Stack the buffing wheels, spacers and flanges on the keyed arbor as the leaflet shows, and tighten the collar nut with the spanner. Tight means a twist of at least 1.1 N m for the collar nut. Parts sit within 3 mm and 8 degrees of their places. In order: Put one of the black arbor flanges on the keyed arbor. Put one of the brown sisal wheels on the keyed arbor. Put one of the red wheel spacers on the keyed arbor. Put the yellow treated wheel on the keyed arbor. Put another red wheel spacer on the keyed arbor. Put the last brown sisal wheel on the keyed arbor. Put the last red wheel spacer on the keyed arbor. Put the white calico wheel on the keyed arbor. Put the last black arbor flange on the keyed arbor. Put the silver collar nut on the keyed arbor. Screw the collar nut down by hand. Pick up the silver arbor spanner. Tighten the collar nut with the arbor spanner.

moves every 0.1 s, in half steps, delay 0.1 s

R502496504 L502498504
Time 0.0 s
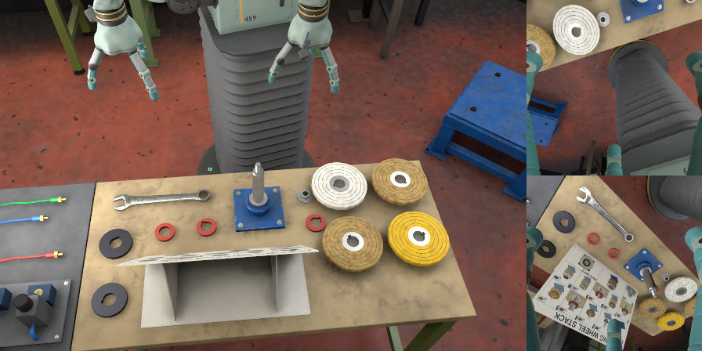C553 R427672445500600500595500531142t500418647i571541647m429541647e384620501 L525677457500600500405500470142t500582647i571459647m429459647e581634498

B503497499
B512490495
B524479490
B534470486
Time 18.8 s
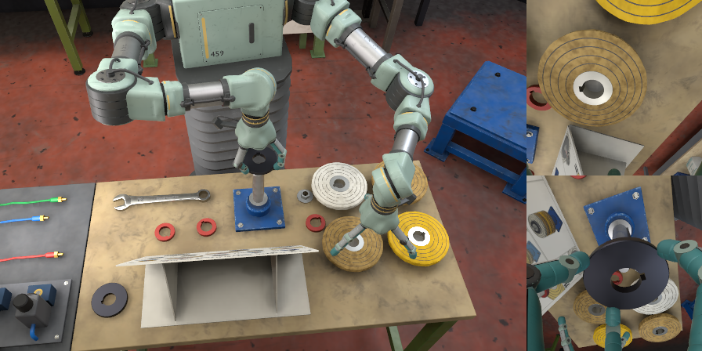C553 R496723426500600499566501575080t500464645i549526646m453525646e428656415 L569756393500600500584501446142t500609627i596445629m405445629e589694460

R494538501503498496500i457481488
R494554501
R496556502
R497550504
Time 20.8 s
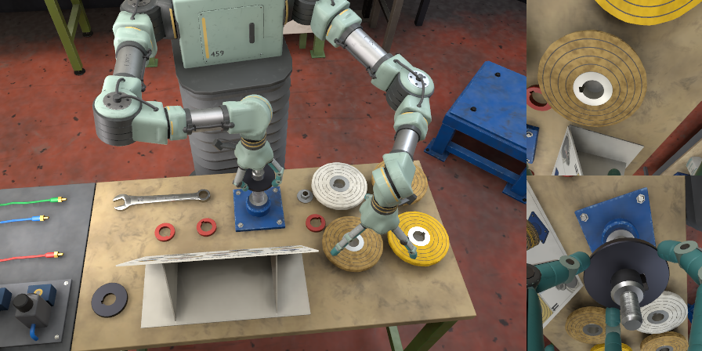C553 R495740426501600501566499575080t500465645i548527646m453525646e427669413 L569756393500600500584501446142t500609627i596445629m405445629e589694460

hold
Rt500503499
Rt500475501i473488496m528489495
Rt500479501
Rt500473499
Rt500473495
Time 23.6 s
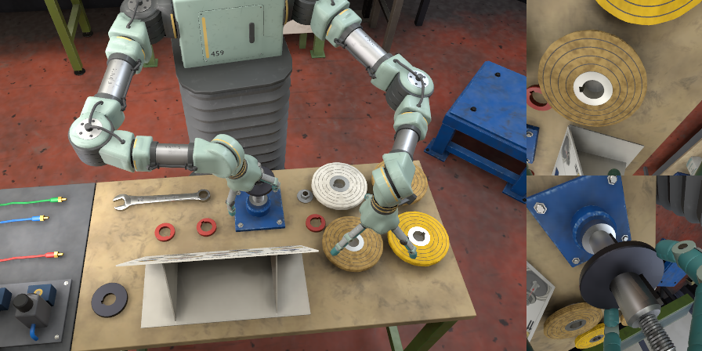C553 R496749426531588536558452566120t500404637i548525647m451524646e407691416 L569756393500600500584501446142t500609627i596445629m405445629e589694460

R495550498
R495552498
R495554498
R495554498
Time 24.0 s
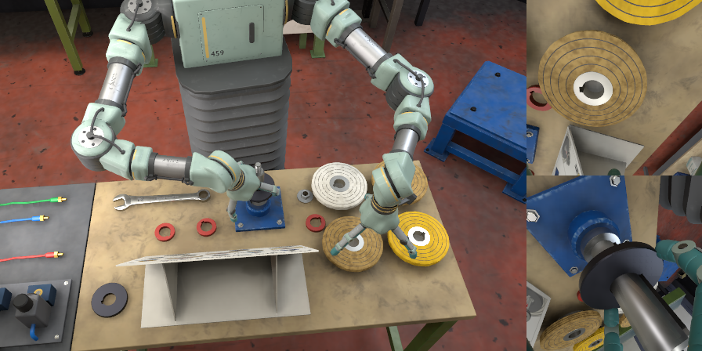C553 R496756427533586539557449565120t500404637i548525647m452524646e407696417 L569756393500600500584501446142t500609627i596445629m405445629e589694460

R495552498
R495546498
R493536499
R493526499
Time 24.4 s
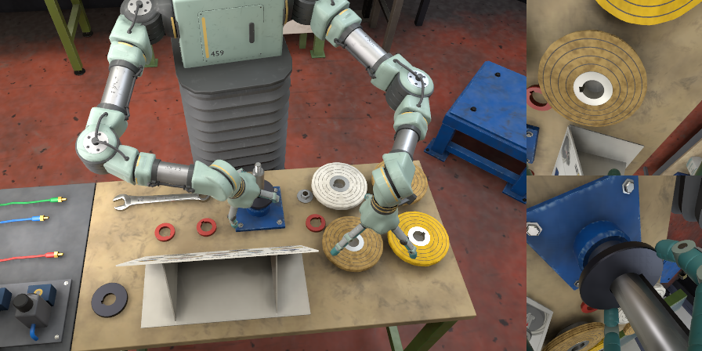C553 R496764427533586539557449565120t500404637i548525647m452524646e408701418 L569756393500600500584501446142t500609627i596445629m405445629e589694460

R493516499
hold
hold
hold
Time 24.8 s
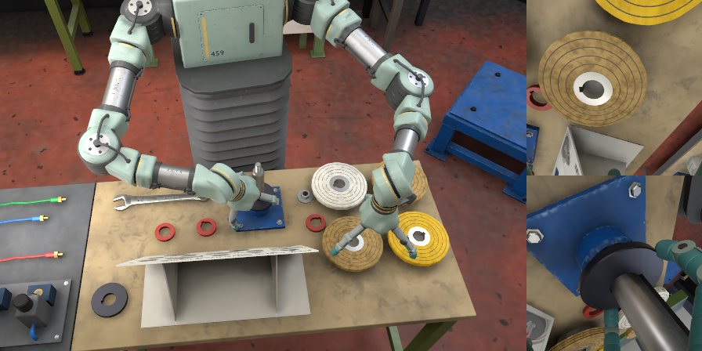C553 R496766427533586539557449565120t500404637i548525647m452524646e408703418 L569756393500600500584501446142t500609627i596445629m405445629e589694460

hold
Rt500493497i503503501m495504501
Ri514508499m486508499
Rt500493496i518511497m482511497
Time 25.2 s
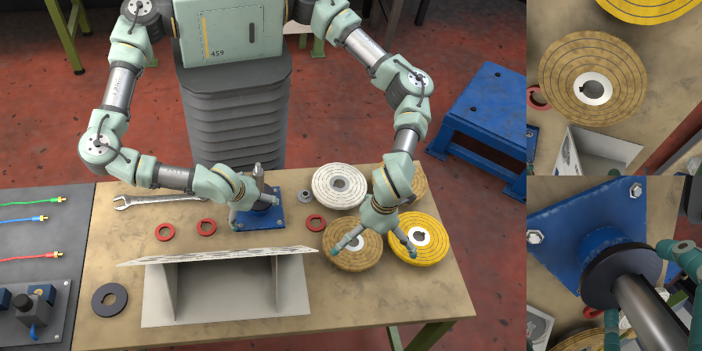C553 R495766426533586538557449565125t500400635i549526647m450525647e408703418 L569756393500600500584501446142t500609627i596445629m405445629e589694460

R498500501t500493495i515509497m486508497
Rt500494496i502502500m499503500
Rt500494495i495499502m506499502
Rt500496496i493498502m507499502
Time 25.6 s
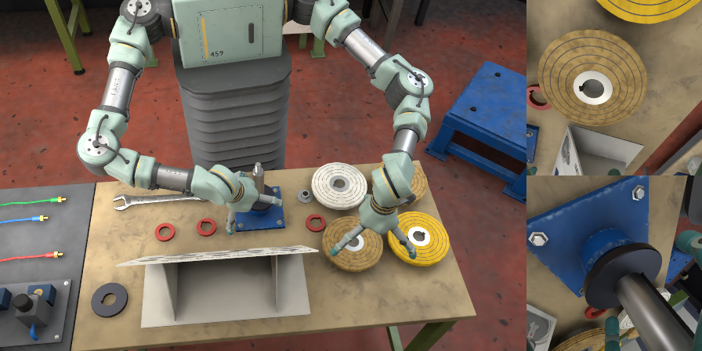C553 R495767426533586539557449565142t500392630i563534645m437534645e408703419 L569756392500600501584501446142t500609627i596445629m405445629e589694460

Rm505499501
Ri497499500
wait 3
R495476498
R488450493
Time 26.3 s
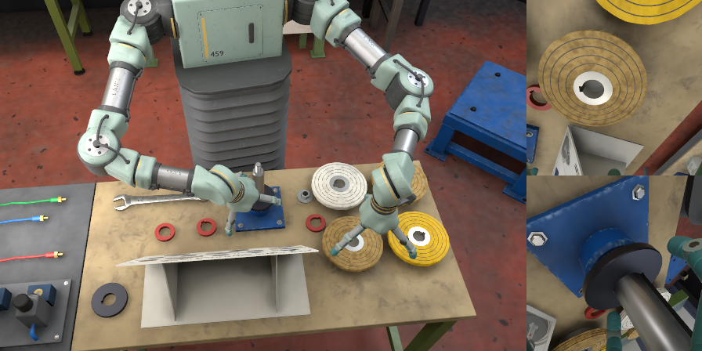C553 R495767426533586539557449565142t500389626i556532647m443533646e408703419 L569756393500600501584501446142t500609627i596445629m405445629e589694460

R481410483
R474380477
R471356472
R466350470
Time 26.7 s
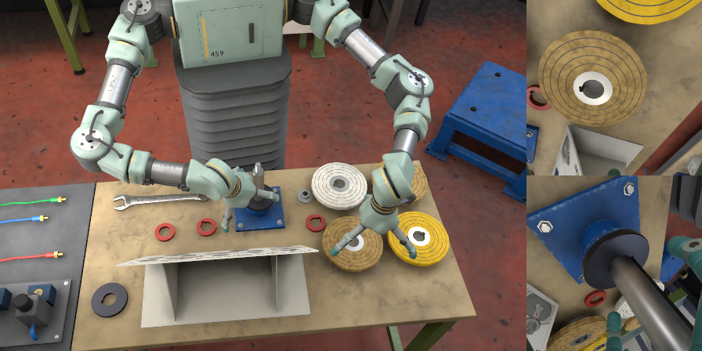C553 R493756424533586538557449565142t500389626i556532647m443533646e405696417 L569756393500600501584501446142t500609627i596445629m405445629e589694460

R453358467494500505500
R435378462485498511500
R408426460477498517500
R383476458475496521500
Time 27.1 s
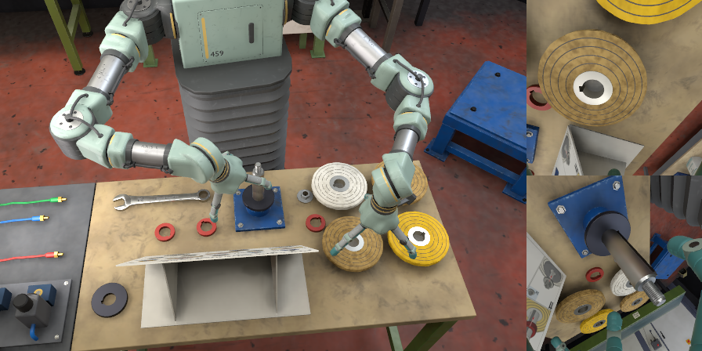C553 R487735418532588536558452566142t500389626i556532647m443533646e400682416 L569756393500600501584501446142t500609627i596445629m405445629e589694460

R365518458472496525500
R358538457472496525500
R356546458470496525500
R358548457470496525500e429482536
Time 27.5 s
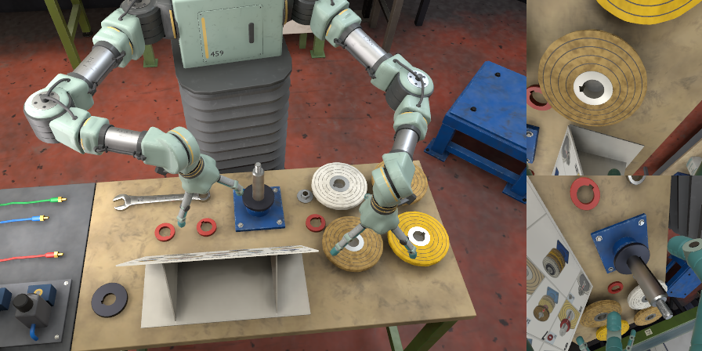C553 R467734411520595523561469573142t500389626i556532647m443533646e389674420 L569756393500600500584501446142t500609627i596445629m405445629e589694460

R361548460470496525500
R368544461472498525500
R390536468476498520500
R418526477483498515500
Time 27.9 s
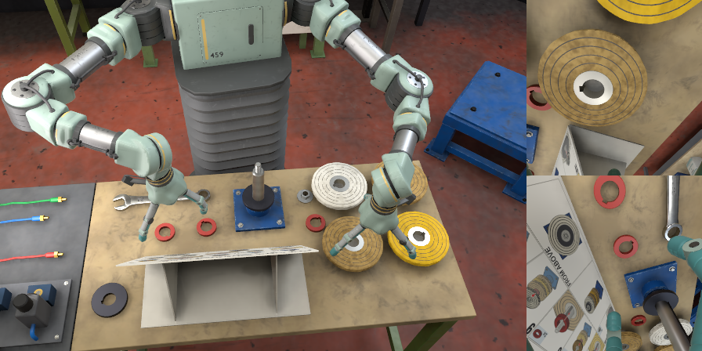C553 R445742403507599508562489578142t500389626i556532647m443533646e377672426 L569756393500600501584501446142t500609627i596445629m405445629e590694460

R452514487
R478506495
hold
hold
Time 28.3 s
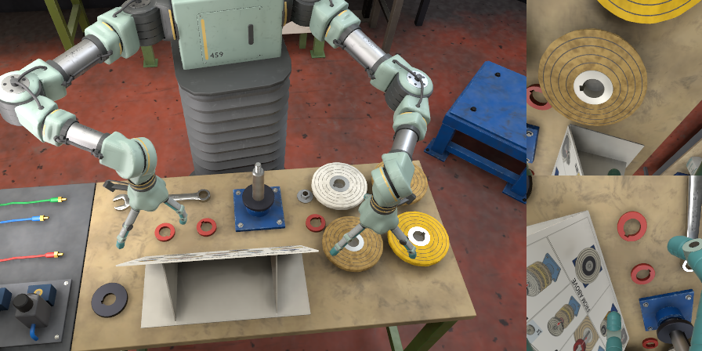C553 R434745400501600500562499579142t500389626i556532647m443533646e371672430 L569756393500600501584500446142t500609627i596445629m405445629e590694460

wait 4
R502498504
hold
hold
hold
L496530502
